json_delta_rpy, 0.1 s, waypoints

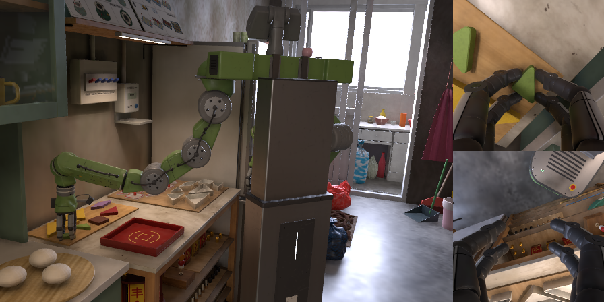R 326 -146 109, 0 0 -100, -46 89 0, 60, tips 18 -38 147, 18 37 147, -18 37 147, -18 -38 147. L 260 664 23, 0 0 -100, -98 20 0, 15, tips 18 14 147, 18 -17 147, -18 -16 146, -18 16 146. Base. Camera -1151 760 616, 88 -44 -20, -44 -90 5

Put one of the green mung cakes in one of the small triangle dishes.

{"right": {"position": {"x": -0.2, "y": 0.4, "z": -0.1}, "grip": 0.48, "thumb": {"thumb_x": 0.0, "thumb_y": 0.2, "thumb_z": 0.0}, "index": {"index_x": 0.0, "index_y": 0.4, "index_z": 0.0}, "middle": {"middle_x": 0.0, "middle_y": 0.4, "middle_z": 0.0}, "ring": {"ring_x": 0.0, "ring_y": -0.4, "ring_z": 0.0}}, "left": {"position": {"x": 0.1, "y": 0.2, "z": -0.2}, "grip": 0.00, "thumb": {"thumb_x": 0.0, "thumb_y": -9.0, "thumb_z": -3.9}, "index": {"index_x": 0.0, "index_y": 12.9, "index_z": -5.5}, "middle": {"middle_x": 0.0, "middle_y": 13.0, "middle_z": -5.4}, "ring": {"ring_x": 0.0, "ring_y": -12.9, "ring_z": -5.4}}, "base": {"forward": 0.3, "left": -0.2, "turn_left": -0.1}}
